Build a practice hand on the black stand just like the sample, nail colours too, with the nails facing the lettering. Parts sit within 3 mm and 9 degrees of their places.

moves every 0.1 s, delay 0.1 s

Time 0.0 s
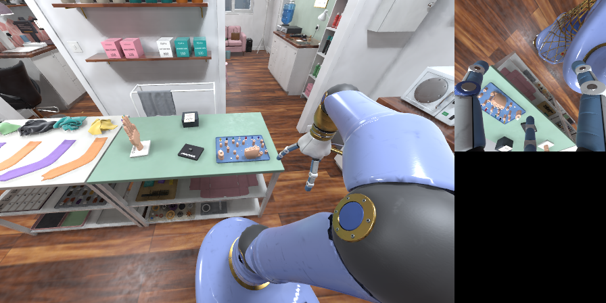C547 R567605331500600500410500457142t500418647i571541647m429541647e536533256

hold
B503500497
B510500488
B520499475
B529498463
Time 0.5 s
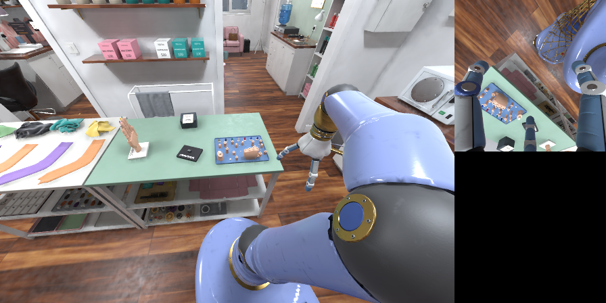C546 R567605332500600500410500457142t500418647i571541647m429541647e537533256

B536498454
B542498447
B546497442
B547497441
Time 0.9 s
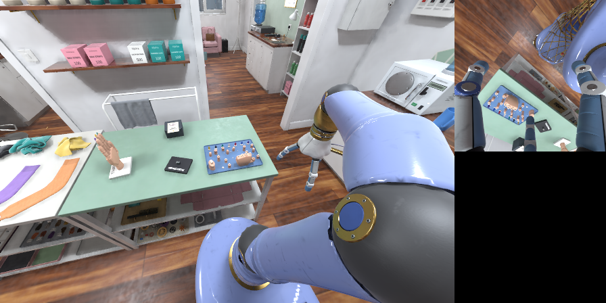C546 R567605332500600500410500457142t500418647i571541647m429541647e538533255

B545497444
B542497448
B535498456
B526499467
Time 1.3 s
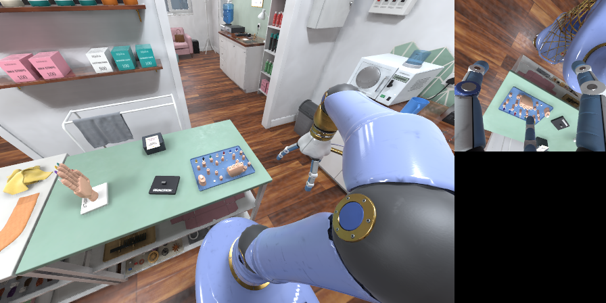C547 R567605331500600500410500457142t500418647i571541647m429541647e537533256

B517500478
hold
hold
hold
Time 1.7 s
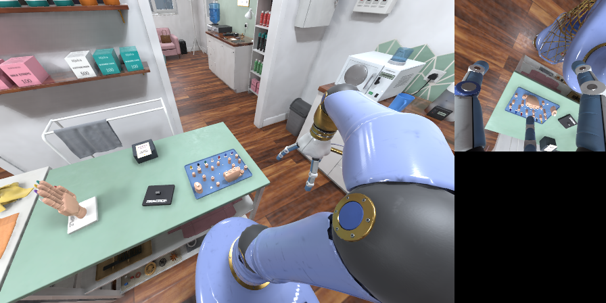C547 R567605331500600500410500457142t500418647i571541647m429541647e536533256

hold
R499500501
R495502504
R490505508
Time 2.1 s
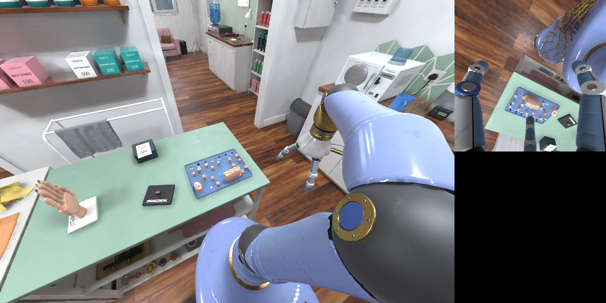C547 R566605332500600500410500457142t500418647i571541647m429541647e536533256

R481510515500501500500
R472515522500503500500
R460520528500507500500
R452524533500510500500
